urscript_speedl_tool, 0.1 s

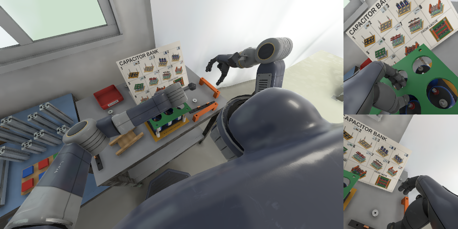R 202 365 456, -20 98 8, -37 -15 92, 74, tips 15 2 125, 24 91 126, 6 91 126, -10 40 66, -21 39 59. L -37 490 370, 0 100 3, 53 3 -85, 15, tips 16 -31 124, 24 -60 126, 7 -61 125, -10 -43 56, -22 -42 51. Base. Head -33 57. Camera 627, 0 84 54, 100 0 0

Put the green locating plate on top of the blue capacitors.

speedl(in_tool([0.000, 0.000, 0.000, 0.00, 0.00, 0.00]), a=5) # right
rq_move(5) # right
set_thumb([0.000, 0.000, 0.000]) # right
set_index([0.005, 0.016, -0.007]) # right
set_middle([0.000, 0.000, 0.000]) # right
set_ring([0.000, 0.000, 0.000]) # right
set_little([0.000, 0.000, 0.000]) # right
speedl(in_tool([0.000, 0.000, 0.000, 0.00, 0.00, 0.00]), a=5) # left
rq_move(206) # left
set_thumb([0.000, 0.016, 0.002]) # left
set_index([-0.003, -0.014, 0.001]) # left
set_middle([0.001, -0.014, 0.001]) # left
set_ring([0.000, 0.000, 0.000]) # left
set_little([0.000, 0.000, 0.000]) # left
set_base([0.000, 0.000, 0.00])
set_head([0.00, 0.00])
